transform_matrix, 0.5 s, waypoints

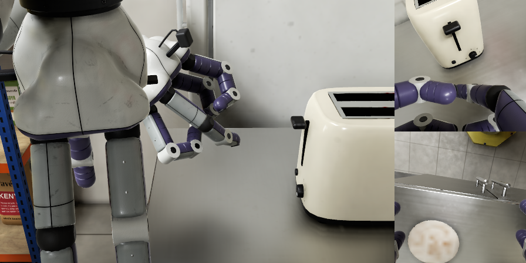R 675 0 197, 0 0 -100, -45 89 0, 202, tips 29 -117 235, 29 116 235, -29 116 235, -29 -116 235. L 710 377 113, 73 15 -66, -3 -97 -26, 0, tips 1 0 234, 29 -17 173, -29 -17 173, -29 18 173. Camera 893 -335 522, -29 83 -48, 95 32 -2
right matrix: -0.891 -0.454 0.000 0.675 -0.454 0.891 0.000 0.000 0.000 0.000 -1.000 0.197; gripper: 0.202; thumb: 0.029 -0.117 0.235; index: 0.029 0.116 0.235; middle: -0.029 0.116 0.235; ring: -0.029 -0.116 0.235
left matrix: 0.679 -0.034 0.734 0.710 -0.210 -0.966 0.149 0.377 0.704 -0.255 -0.663 0.113; gripper: 0.000; thumb: 0.001 0.000 0.234; index: 0.029 -0.017 0.173; middle: -0.029 -0.017 0.173; ring: -0.029 0.018 0.173

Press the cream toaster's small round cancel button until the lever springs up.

done
